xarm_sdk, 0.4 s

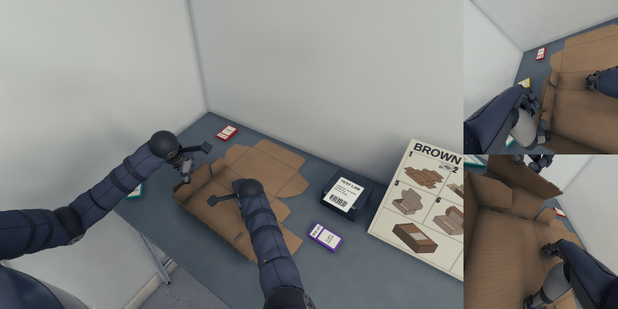R 605 27 865, 3 1 -100, 77 63 3, 96, tips 15 -10 122, 21 106 124, 4 106 126, -13 107 122, -28 104 102. L 562 178 979, -12 -6 -99, -89 -43 13, 13, tips 17 -27 106, 18 -65 106, 7 -43 75, -10 -40 66, -22 -39 59. Base. Camera 112 -276 1655, 61 39 -69, 47 -88 -9
right.set_servo_cartesian([605.2, 27.4, 865.4, 178.3, 0.6, 129.2])
right.set_gripper_position(850)
right.move_thumb(15.5, -10.2, 122.4)
right.move_index(21.1, 105.7, 124.2)
right.move_middle(4.1, 106.3, 125.7)
right.move_ring(-12.5, 106.7, 121.6)
right.move_little(-28.2, 104.4, 102.2)
left.set_servo_cartesian([561.8, 178.0, 979.2, 172.3, -0.1, -64.5])
left.set_gripper_position(112)
left.move_thumb(17.3, -26.6, 106.1)
left.move_index(17.8, -65.2, 106.1)
left.move_middle(6.7, -43.3, 74.7)
left.move_ring(-9.7, -40.3, 65.6)
left.move_little(-21.7, -39.2, 59.1)
base.move(0.0, 0.0, 0.0)

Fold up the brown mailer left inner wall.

right.set_servo_cartesian([600.8, 24.8, 845.0, 179.9, 0.1, 129.2])
right.move_thumb(18.4, -8.1, 122.4)
right.move_index(21.1, 105.6, 124.2)
right.move_middle(5.2, 107.3, 126.9)
right.move_ring(-12.6, 106.7, 121.6)
right.move_little(-28.2, 104.3, 102.2)
left.set_servo_cartesian([559.5, 156.7, 970.5, 172.0, 0.0, -64.6])
left.set_gripper_position(113)
left.move_thumb(16.9, -26.6, 106.0)
left.move_index(16.5, -66.6, 108.0)
left.move_middle(6.7, -43.3, 74.6)
left.move_ring(-9.5, -40.0, 65.0)
left.move_little(-21.2, -39.5, 58.8)
